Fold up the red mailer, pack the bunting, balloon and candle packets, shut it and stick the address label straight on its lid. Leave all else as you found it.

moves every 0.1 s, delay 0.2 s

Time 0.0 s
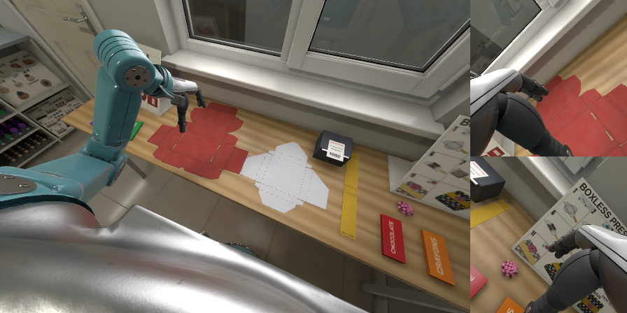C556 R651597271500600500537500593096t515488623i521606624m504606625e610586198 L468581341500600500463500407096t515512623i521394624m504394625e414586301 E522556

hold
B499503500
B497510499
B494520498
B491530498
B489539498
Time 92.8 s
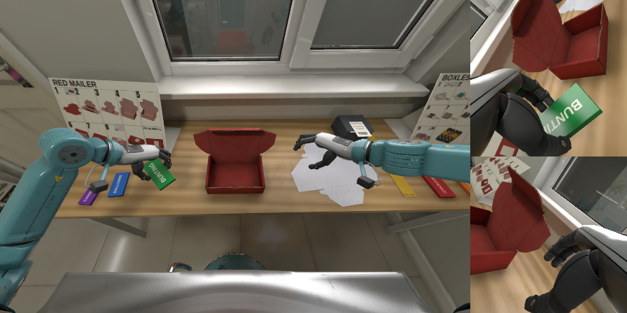C554 R557603325466593517445466576060t515509624i521584625m504584625e631531256 L439609314499600500431499428051t515487624i522421625m504421625e388590242 E500554

L552498499500484500500e600536508
L550499500500485500500e588520502
L530500500500491500500e551507499
L510500500
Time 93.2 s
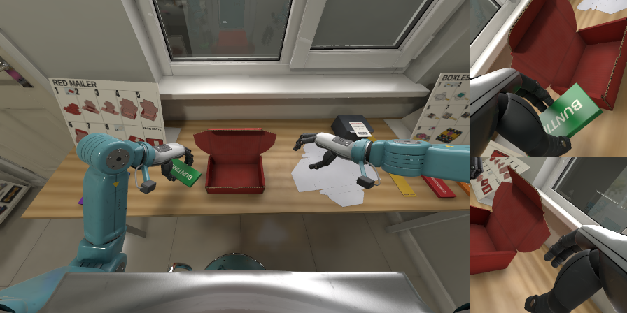C554 R557603325466593517445466576060t515509624i521584625m504584625e631531256 L459607314501600500448501414051t515487624i522421625m504421625e423608247 E500554

hold
hold
hold
hold
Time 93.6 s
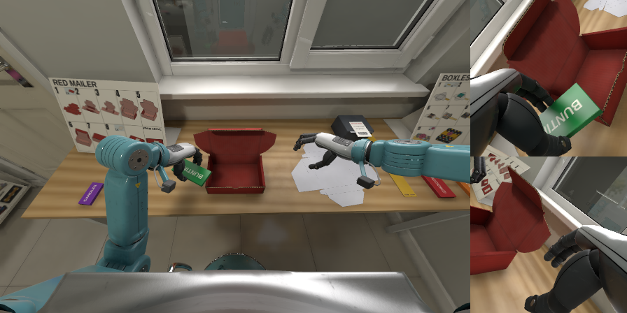C554 R557603325466593517445466576060t515509624i521584625m504584625e631531256 L464607314501600500453500412051t515487624i522421625m504421625e436610246 E500554

hold
hold
L500500499
hold
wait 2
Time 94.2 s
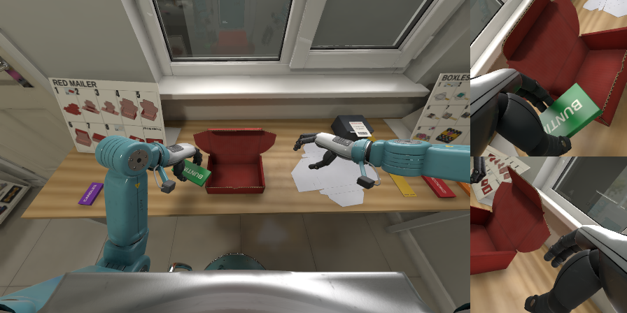C554 R557603325466593517445466576060t515509624i521584625m504584625e631531256 L464607314501600500453500412051t515487624i522421625m504421625e436610246 E500554

L499488501t500493500i500504500m500503500
L499483501t500501500i500501500m500501500e507497515
L500513497i500499500m500499500e497503487
L496547494500501500500e480507459
L475539496500506500500t500499500i500499500m500499500e460501468
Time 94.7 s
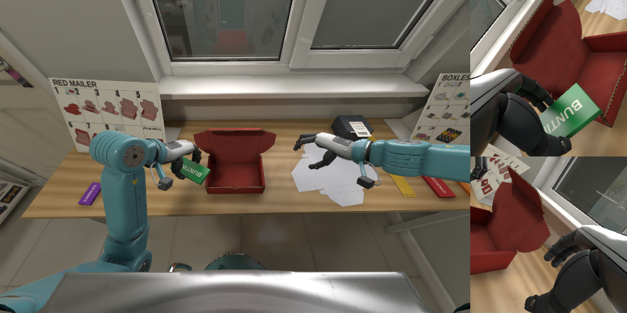C554 R557603325466593517445466576060t515509624i521584625m504584625e631531256 L464604314501600500453501412052t515488624i522421625m504421626e437609250 E500554

L452512502500511500500e449492491
L438498506500514500500t500506500i500493500m500493500
L434497505500515500500t500503500i500496500m500497500
L434498504500516500500t500508500i500492500m500492500
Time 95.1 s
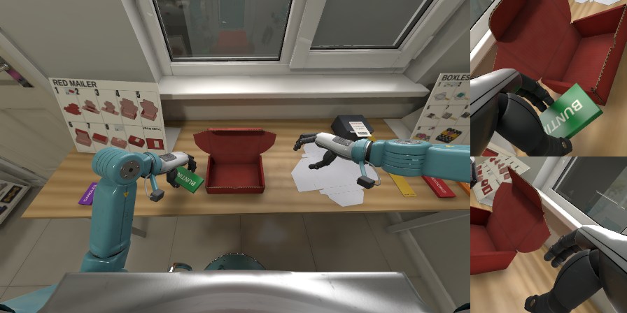C554 R557603325466593517445466576060t515509624i521584625m504584625e631531256 L454616313501600500446500416055t515489624i522419625m504419626e423609239 E500554

L436500505500517500500t500501500i500498500m500498500
L437502506500518500500t500505500i499494500m500493500
L438503506500520501500t500501500i499498500m500498500
L438507505500523501500t500505500i500495500m500495500e463470512
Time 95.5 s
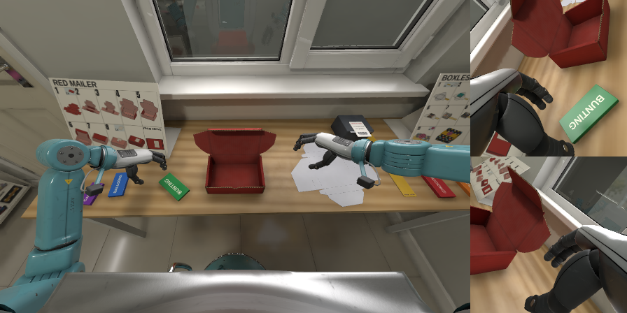C554 R557603325466593517445466576060t515509624i521584625m504584625e631531256 L426615315501600500427500431068t515495624i522412625m504412626e405602240 E500554

L438512504500525501500t500502500i500498500m500498500e465467515
L441519503500528500500t500504500i500496500m500496500e469465520
L446525502500529500500e478467527
L465518500500519501500
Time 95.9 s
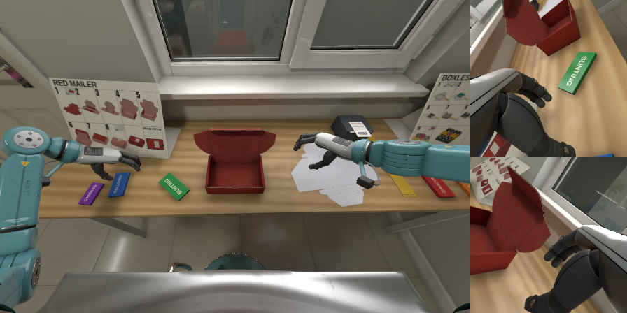C554 R557603325466593517445466576060t515509624i521584625m504584625e631531256 L400619318500600500409500459075t515498624i521408625m504408626e389590245 E500554

L486507499
hold
L500501500500500501500
hold
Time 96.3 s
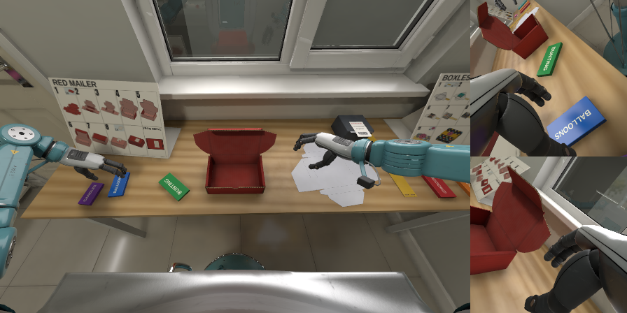C554 R557603325466593517445466576060t515509624i521584625m504584625e631531256 L385625318501600500401501485080t515501624i521406626m504406626e384581253 E500554

hold
L506512498500501500500
L511524497t500498500
L509525498500501500500t500499500i500501500m500501500
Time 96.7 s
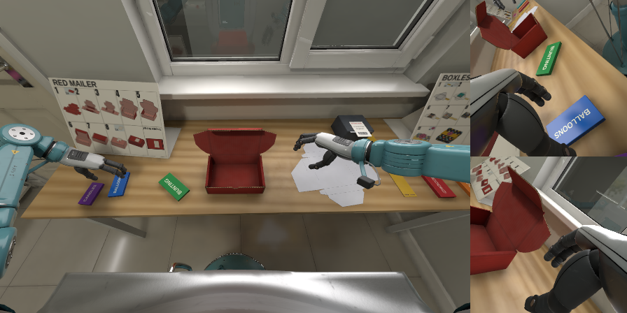C554 R557603325466593517445466576060t515509624i521584625m504584625e631531256 L384625318500600500401500485080t515501624i521406625m504406626e384581253 E500554

L504519499i500499500m500499500
L501513500500501500500i500501500m500501500
L501508500
hold
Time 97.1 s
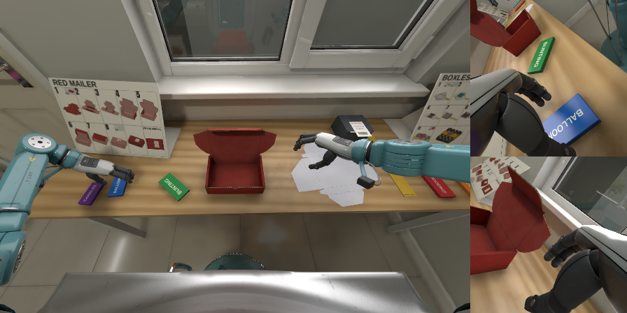C554 R557603325466593517445466576060t515509624i521584625m504584625e631531256 L388634317500600500401500487079t515500624i521406625m504406626e386584252 E500554

hold
L500500500
Lt500494500i500505500m500505500
Lt500488500i500511500m500511500
Lt500488500i500511500m500512500
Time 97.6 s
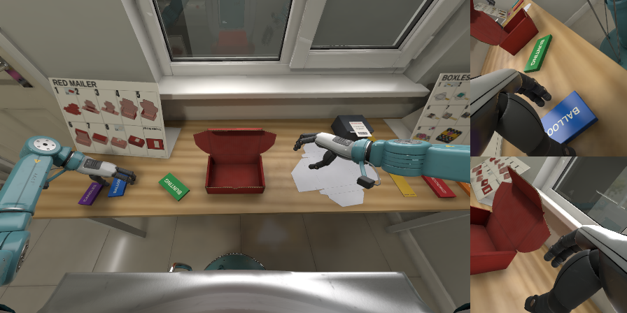C554 R557603325466593517445466576060t515509624i521584625m504584625e631531256 L388636317500600500401500487078t515500624i521407625m504407626e386584252 E500554

Lt500488500i500511500m500512500
Lt500489500i500512500m500512500
Lt500490500i500511500m500511500
Lt500501500i500500499m500501499
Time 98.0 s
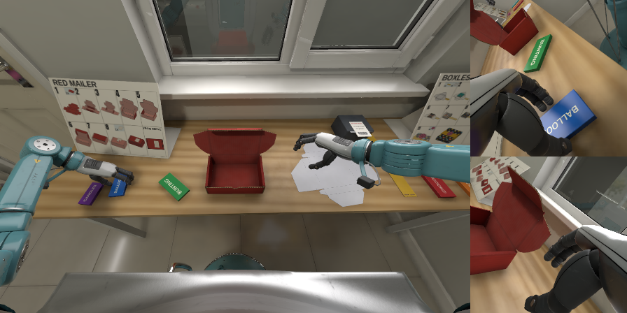C554 R557603325466593517445466576060t515509624i521584625m504584625e631531256 L388636317500600500401500487054t515488624i521418626m504419626e386584252 E500554

Lt500495499i500501499m500500498
Lt501489498i500504499m500501498
Lt501486498i500507499m500504499
L500497500
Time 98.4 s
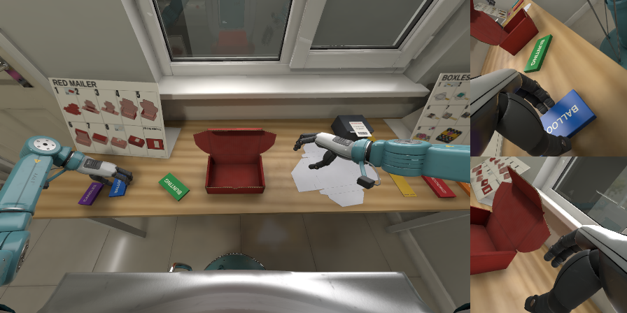C554 R557603325466593517445466576060t515509624i521584625m504584625e631531256 L388636317500600500401500487049t515487625i521423625m504423626e386584252 E500554

L501490500t501487498i500509499m500507499
L501479500i500509499
L500467500t501490498i500509499m500506499
L499468500t501489498e487486496
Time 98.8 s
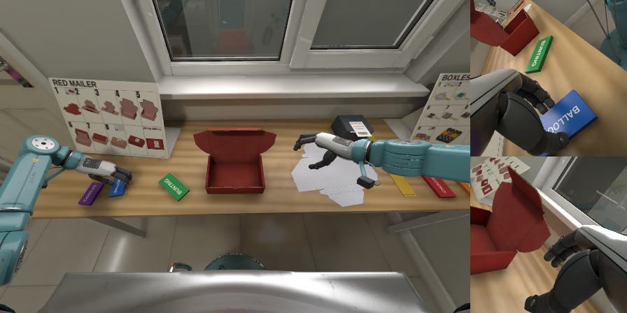C554 R557603325466593517445466576060t515509624i521584625m504584625e631531256 L388635317500600500401500488040t515480624i521425625m504425625e386584252 E500554

L500483500500500500500t501488498
L500496500t501487498m500504500
hold
hold
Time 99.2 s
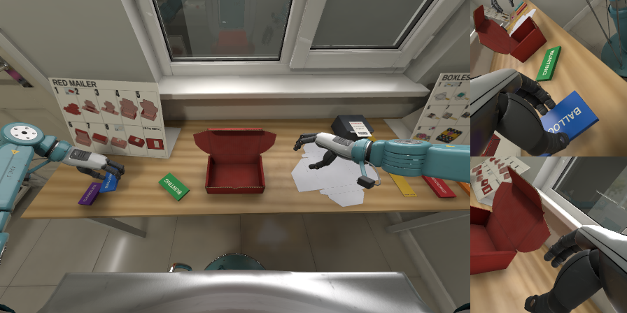C554 R557603325466593517445466576060t515509624i521584625m504584625e631531256 L388623317500600500401500487039t515481624i521427625m504427625e382580251 E500554

L514486500500486500500
L529474500500473500500
L543473500500471500500e504513474
L552480502500474499500e511517483
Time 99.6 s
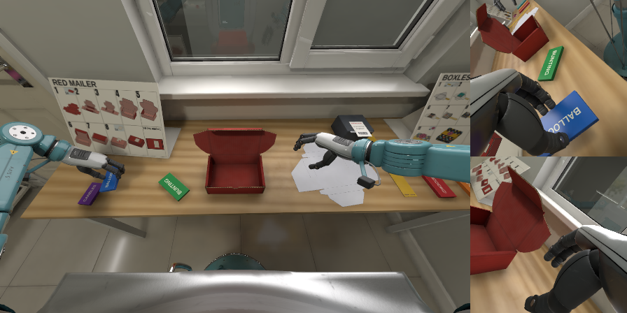C554 R557603325466593517445466576060t515509624i521584625m504584625e631531255 L390621317500600500402500480039t515481624i521427625m504427625e382580248 E500554

L559488504500477499500e515519491
L563493504500480499500e518520499
L566495503500482499500e522521505
L567495503501482499500e529523512
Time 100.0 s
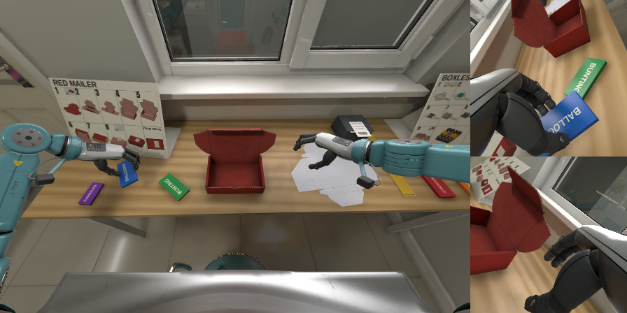C554 R557603325466593517445466576060t515509624i521584625m504584625e631531256 L408613318499600500415499447039t515481624i521427625m504427625e385587241 E500554

L565496503501483499500e548532515
L562498503500483499500e565536517
L561500504500483500500e583535514
L561501504500483500500e594528508
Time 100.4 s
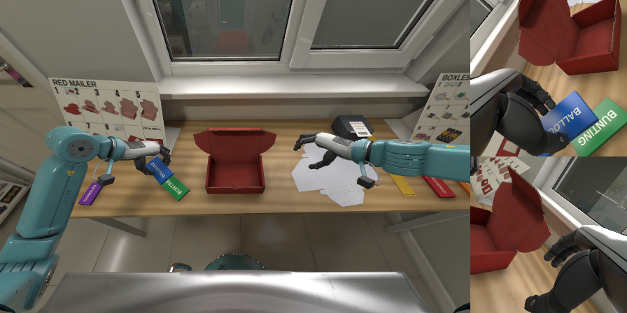C554 R557603325466593517445466576060t515509624i521584625m504584625e631531256 L439611319500600500434500425039t515481624i521427625m504426625e399597245 E500554

L547500503500487500500e575515502
L522500501500494500500e536505499
hold
hold
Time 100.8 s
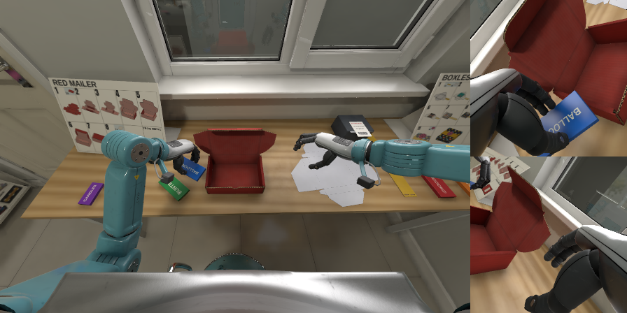C554 R557603325466593517445466576060t515509624i521584625m504584625e631531256 L463611321501600500454500411039t515481624i522427625m504426626e433609249 E500554

hold
hold
L500488500t501493499i500503499m500502499
L501482500t499500500i500501500m500501500e507496513
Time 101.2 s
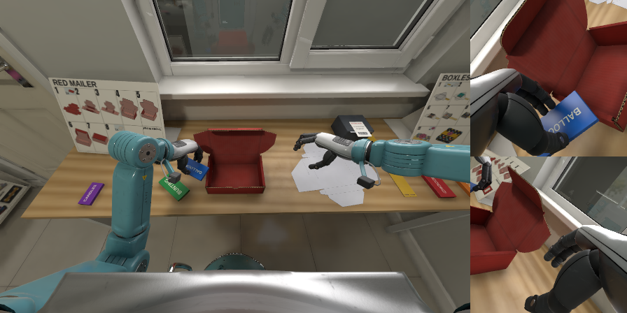C554 R557603325466593517445466576060t515509624i521584625m504584625e631531256 L464611321501600500455500411039t515481624i521427625m504426626e435609249 E500554

L502507498t500501500i500499500m500499500e500502493
L498536494500501500500e487507471
L475531491501506502500t500501500i500499500m500498500e465503471
L451509490502511503500i500498500m500497500e450495482
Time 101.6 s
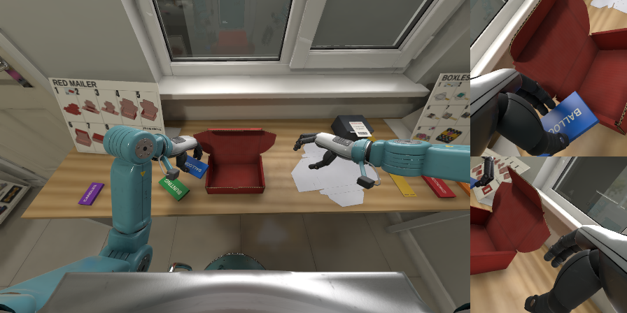C554 R557603325466593517445466576060t515509624i521584625m504584625e631531256 L464609321501600500454500411041t515482624i522427625m504426626e436609250 E500554

L440497491503514504500t500507500i500492500m500492500e448490487
L440497492503515504500t500502500i500496500m500497500
L442498493503516504500t500507500i500492500m500494499
L442498492503516504500t500502500i500498500m500499499
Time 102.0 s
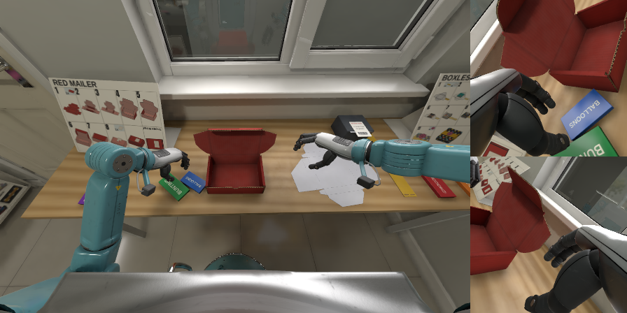C554 R557603325466593517445466576060t515509624i521584625m504584625e631531256 L448616317497600503443500418046t515484624i522424625m504422626e418608241 E500554

L443498491504517504500t500507500i500492500m500493500
L442498490504518504500t500501500i499498500m500498500
L441499490505519504500t500506500i499494500m500494500
L440500490505520504500t501502500i500499500m500499500
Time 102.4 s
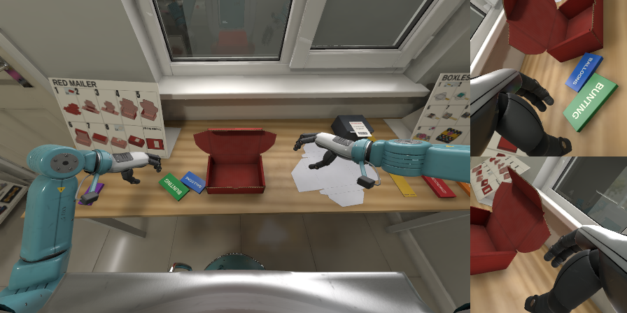C554 R557603325466593517445466576060t515509624i521584625m504584625e631531256 L426615314493599508427501432055t515489624i522418625m504418625e402601234 E500554

L438503490506521504500t501505500i500496500m500496500e477481494
L438505491507523504500t500502500i500499500m500498500e479481499
L440508494508526503500t500503500i500497500m500497500e479480507
L442512497509528503500e479477515
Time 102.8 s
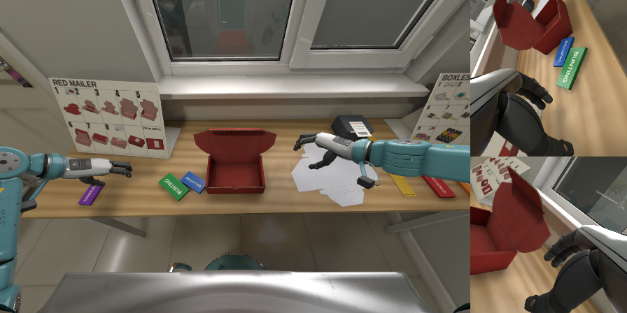C554 R557603325466593517445466576060t515509624i521584625m504584625e631531256 L397615310492598520409501459065t515493624i521413625m504413625e390593229 E500554

L447518498510531502500t500502500i500497500m500498500e478473520
L454522498510531501500e479470524
L471516498507520501500
L488506498
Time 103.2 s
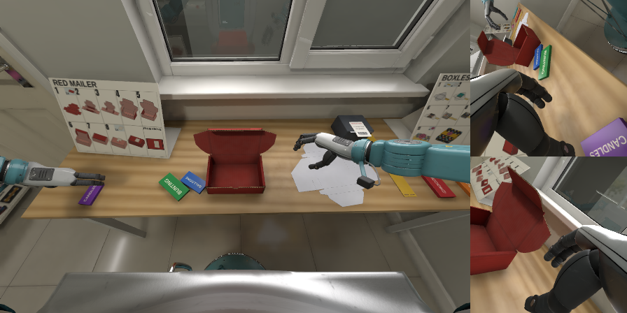C554 R557603325466593517445466576060t515509624i521584625m504584625e631531256 L373620308501594535400501499071t515496624i521410625m504410625e381583235 E500554

hold
hold
hold
hold
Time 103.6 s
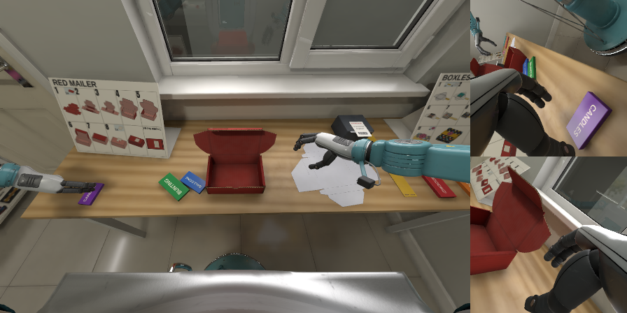C554 R557603325466593517445466576060t515509624i521584625m504584625e631531256 L365624308507591540401500517072t515497624i521409625m504410625e377578239 E500554

L500516500500498500500
L499530499500496500500i500501500
L499529499500496500500
L499520499500497501500t500499500
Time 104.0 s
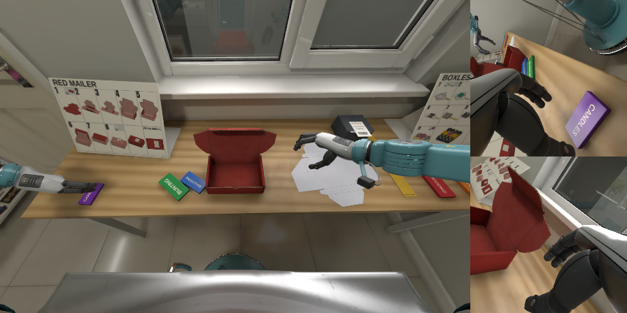C554 R557603325466593517445466576060t515509624i521584625m504584625e631531256 L365626308506591540401500516072t515497624i521409625m504410625e378579239 E500554

L500513498500498501500
L500508498
L499504499
hold
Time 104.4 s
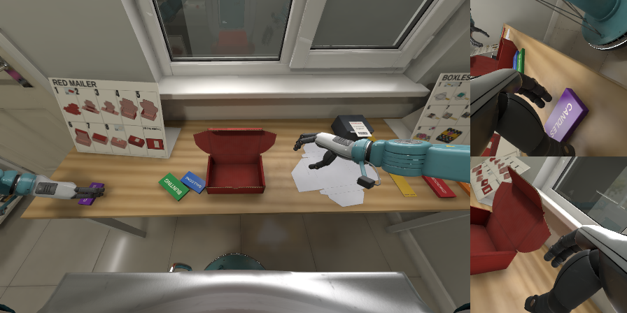C554 R557603325466593517445466576060t515509624i521584625m504584625e631531256 L365636307504591541401499511072t515496624i521410625m504410625e380581239 E500554

hold
Lt500497500i500504500m500503500
Lt500491500i500510500m500508500
Lt500488500i500513500m500512500
Lt500488500i500513500m500512500
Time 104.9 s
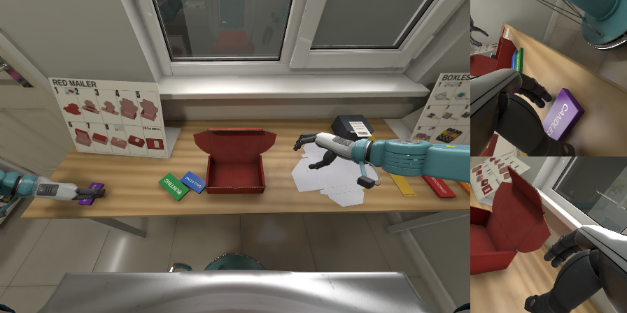C554 R557603325466593517445466576060t515509624i521584625m504584625e631531256 L365637307504591540401500511071t515496624i521410625m504410625e380581239 E500554

Lt500489500i500512500m500512500
Lt500490500i500512500m500512500
Lt500491500i501510500m500505500
Lt500500499i500501500m500499500
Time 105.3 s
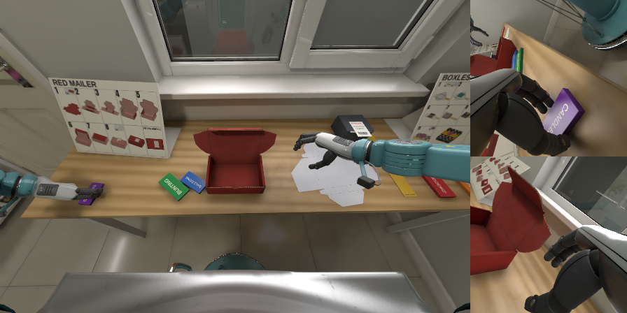C554 R557603325466593517445466576060t515509624i521584625m504584625e631531256 L365637307504591541401500511044t515483624i521424625m504424625e380581239 E500554

Lt501494498i500502499m500499499
Lt501489497i500506498m500501499
L500500500t501487498i500507498m500503499
L500494499t501487498i500509498m500505499
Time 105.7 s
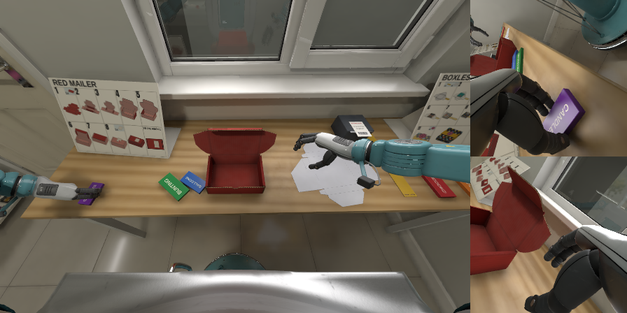C554 R557603325466593517445466576060t515509624i521584625m504584625e631531256 L365637307504591541401500511041t515482624i521426626m504427625e380581239 E500554

L500485499
L501471500i500510499
L502463501
L502474501e497496497
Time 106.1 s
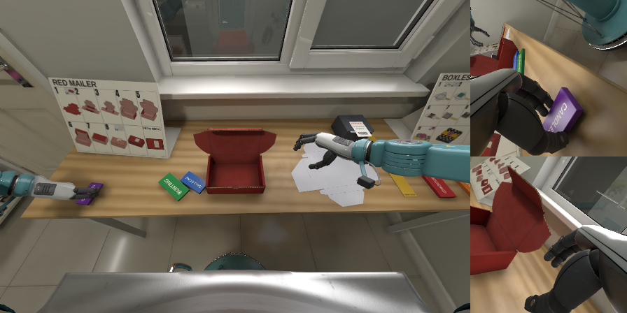C554 R557603325466593517445466576060t515509624i521584625m504584625e631531256 L365634307504591540401499511038t515480624i521425625m504428625e379581238 E500554

L500490500
Lt501490499i499508499m500502500
L500500500t501492499i499507499
hold
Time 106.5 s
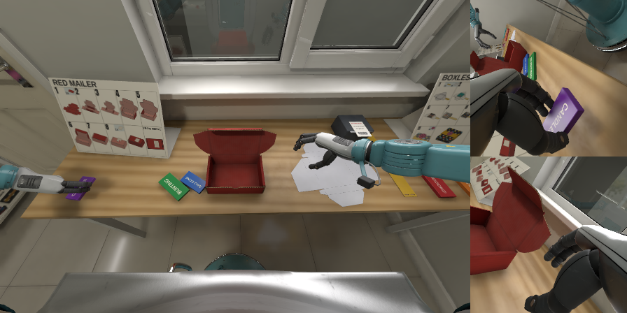C554 R557603325466593517445466576060t515509624i521584625m504584625e631531256 L365623307504591540401499511038t515480624i521426626m504428625e378579236 E500554

Le497495498
Le491486495
Le487480493
Le486477493
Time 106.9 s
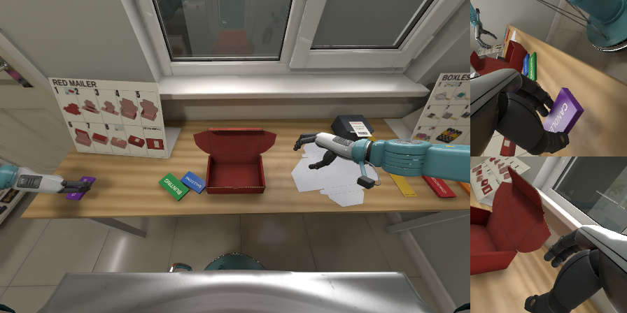C554 R557603325466593517445466576060t515509624i521584625m504584625e631531256 L365624307504591540401499511039t515481624i521426626m504429625e377578236 E500554

Le487476495
Le488475497
Le489475499
Le491477500
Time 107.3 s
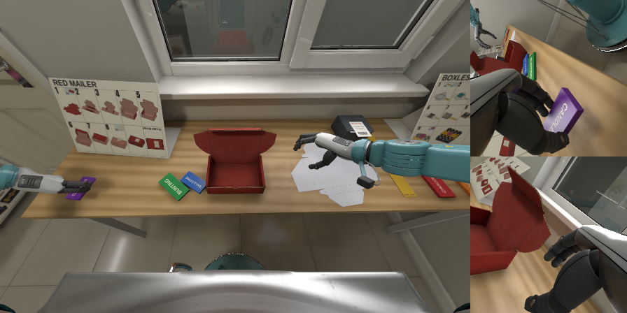C554 R557603325466593517445466576060t515509624i521584625m504584625e631531256 L365624307504591540401499511039t516481624i521426626m504429625e372569233 E500554

Le492477503
Lt500492499e493477504
Le494479505
Le496482505
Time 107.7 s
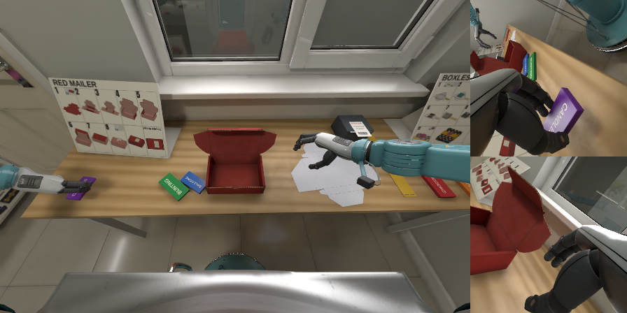C554 R557603325466593517445466576060t515509624i521584625m504584625e631531256 L366624307504591540401499511039t516481624i521426626m504429625e368559233 E500554

Le497484506
Le498487505
L500499500500499500500e498489504
L511491502500490499500e496466498
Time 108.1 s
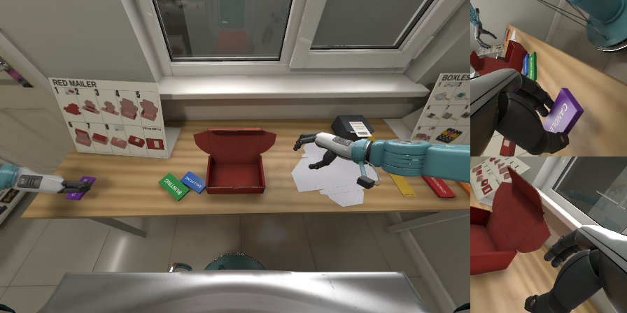C554 R557603325466593517445466576060t515509624i521584625m504584625e631531256 L365624307504591540401499511039t515481624i521426626m504429625e366551235 E500554

L527479505501477499500e496433496
L544476504500470500500t501490499e501427496
L560482504498470500500t501489498i500508498e506443500
L567486506499474499500t501488498i500509498m501502499e507462505
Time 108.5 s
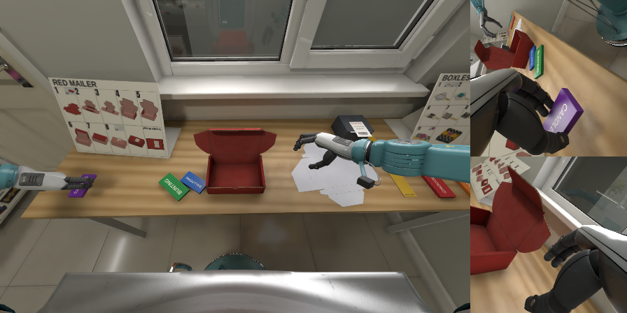C554 R557603325466593517445466576060t515509624i521584625m504584625e631531256 L370619308498591542400500495039t515481624i521426626m504429625e365535235 E500554

L569488507500478499500t501487498i500510498m501503499
L570489508501480499500
L571493508501481499500
L570496508501483499500
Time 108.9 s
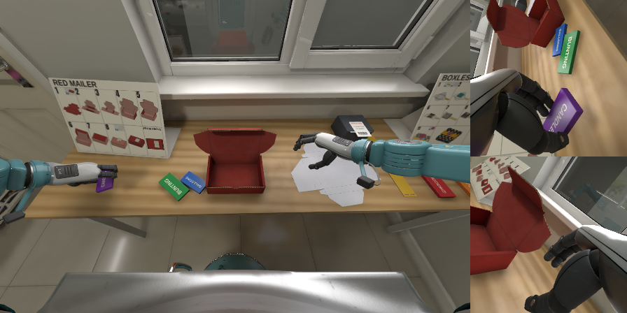C554 R557603325466593517445466576060t515509624i521584625m504584625e631531256 L395613311481592536410499457038t515481624i521426625m505429625e367516238 E500554

L567498508501484499500e519508558
L566498509501484499500e531509568
L569499511501484498500
L571500511501484498500
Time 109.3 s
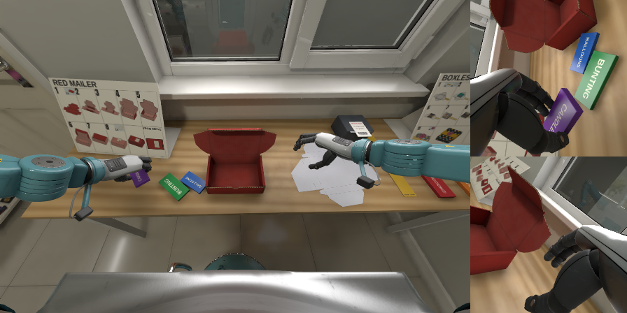C554 R557603325466593517445466576060t515509624i521584625m504584625e631531256 L423611314472591530425498434038t515480624i521426625m505429625e374514260 E500554

L570500509501484498500e564519563
L558499506500487499500e545530541
L531499503500493499500
L508500501
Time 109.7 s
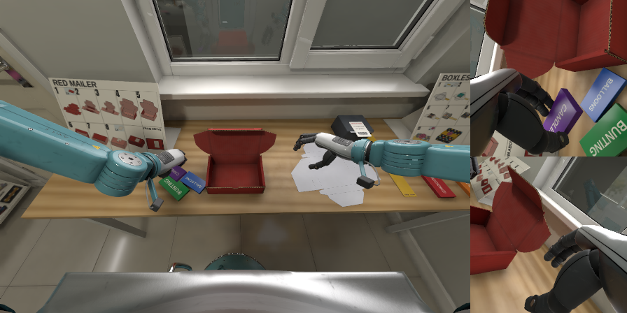C554 R557603325466593517445466576060t515509624i521584625m504584625e631531256 L451611318466591523443499418038t515480624i521426625m505429625e397519290 E500554

hold
L500500500
hold
hold
